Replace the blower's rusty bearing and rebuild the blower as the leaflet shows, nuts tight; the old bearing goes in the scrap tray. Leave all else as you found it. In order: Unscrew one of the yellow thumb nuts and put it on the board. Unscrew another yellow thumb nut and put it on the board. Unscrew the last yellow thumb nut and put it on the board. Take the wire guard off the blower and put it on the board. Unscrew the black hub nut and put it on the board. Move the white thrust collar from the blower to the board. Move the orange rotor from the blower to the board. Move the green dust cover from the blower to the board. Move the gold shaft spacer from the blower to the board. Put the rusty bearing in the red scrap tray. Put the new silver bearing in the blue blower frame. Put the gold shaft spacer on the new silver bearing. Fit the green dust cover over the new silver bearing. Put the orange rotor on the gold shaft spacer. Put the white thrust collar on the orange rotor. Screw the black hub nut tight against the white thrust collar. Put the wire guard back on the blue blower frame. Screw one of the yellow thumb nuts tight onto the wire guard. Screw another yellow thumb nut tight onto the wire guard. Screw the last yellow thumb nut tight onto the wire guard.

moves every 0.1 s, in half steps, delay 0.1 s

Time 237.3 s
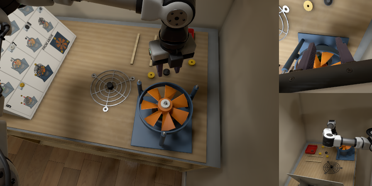C563 R518620330500600499596500528044e429547330

R512582585502462499500
R509588564500464500500
R506578536502472499500
R503558516502480499500
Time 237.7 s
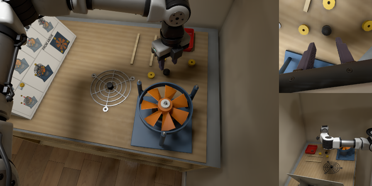C563 R520636344500600499586501551044e433556332

R501530504502490499500
hold
R502502499
hold
hold
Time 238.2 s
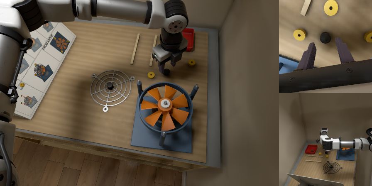C563 R520640344500600500584500554044e433558332

hold
R500518500
R498536501500502500500
R498544501
R498536501
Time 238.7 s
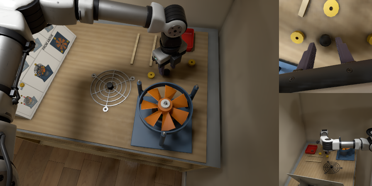C563 R520646344500600500584500554044e434561332

R500522500
hold
R500500500
R498500501500500500460
R498500501500500500460
